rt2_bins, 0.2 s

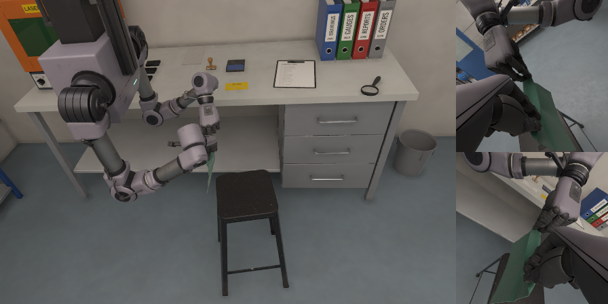R 311 -66 966, 0 0 -100, 18 98 0, 0, tips 13 40 125, 21 51 126, 5 50 126, -12 43 56, -28 40 51. L 311 65 967, 0 0 -100, -17 98 0, 0, tips 14 -39 126, 21 -51 126, 5 -49 125, -12 -43 55, -28 -40 51. Base. Camera 520 -919 1773, -10 74 -67, 99 5 -9

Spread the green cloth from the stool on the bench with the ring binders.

0 128 128 129 128 128 129 255 128 128 128 128 128 128 128 128 128 128 128 128 128 128 128 127 128 128 128 128 128 254 128 128 128 128 128 128 128 128 128 128 128 128 128 128 128 128 128 128
